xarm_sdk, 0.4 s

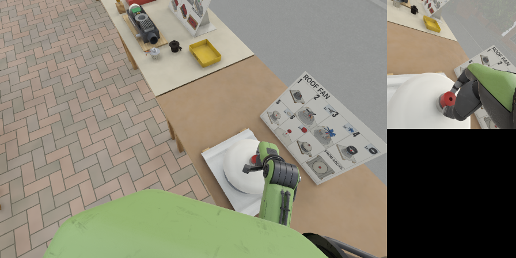R 388 -158 197, 0 0 -100, 100 -1 0, 16, tips 15 26 125, 14 70 125, 6 45 69, -10 41 62. Base. Camera 112 16 878, 44 12 -89, 26 -96 0
arm.set_servo_cartesian([388.5, -157.6, 196.9, -179.8, -0.2, 89.4])
arm.set_gripper_position(143)
arm.move_thumb(14.9, 26.3, 124.5)
arm.move_index(14.4, 70.1, 125.1)
arm.move_middle(6.3, 44.8, 69.4)
arm.move_ring(-10.1, 41.5, 62.1)
base.move(0.0, 0.0, 0.0)

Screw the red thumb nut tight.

arm.set_servo_cartesian([388.2, -157.6, 197.9, -179.8, -0.1, 89.3])
arm.set_gripper_position(207)
arm.move_thumb(9.4, 21.6, 124.0)
arm.move_index(20.0, 75.4, 125.3)
arm.move_middle(6.3, 44.8, 68.6)
arm.move_ring(-10.1, 41.5, 62.2)
